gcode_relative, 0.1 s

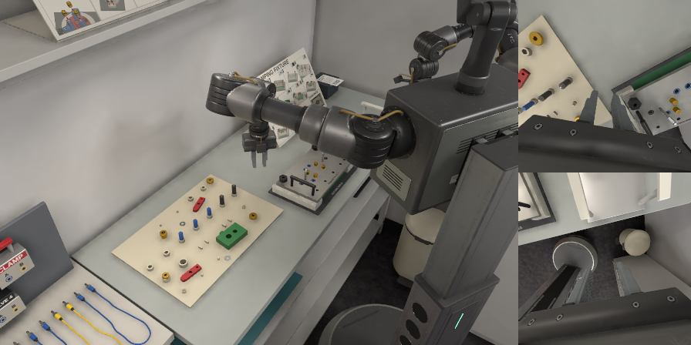R 428 -252 200, 0 0 -100, 50 -87 0, 44. L 516 329 123, 0 0 -100, -24 -97 0, 25. Base. Camera -552 832 1043, 70 -33 -63, -43 -90 0

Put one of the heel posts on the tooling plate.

T2 G91 G1 X1.2 Y21.7 Z-0.9 A0.1 B-0.1 C-1.4 S24.7
